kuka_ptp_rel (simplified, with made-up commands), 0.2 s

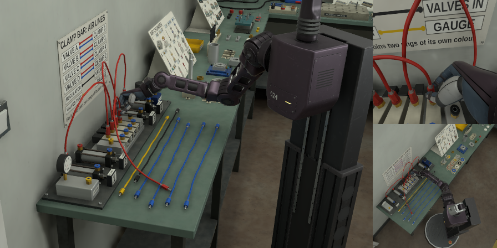R joints -16 36 49 82 60 -45 29, 365 -594 99, 66 27 -70, 41 -91 3, 2, tips 14 30 104, 13 50 105, 6 38 52, -9 36 48, -17 32 45. Torso joints 770. Base. Camera 1131 990 924, -50 -74 -45, -84 55 3

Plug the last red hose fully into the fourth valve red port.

PTP_REL {A1 0.33, A2 -0.15, A3 -0.38, A4 -0.73, A5 0.19, A6 0.52, A7 -0.65}
GRIP(0.0)
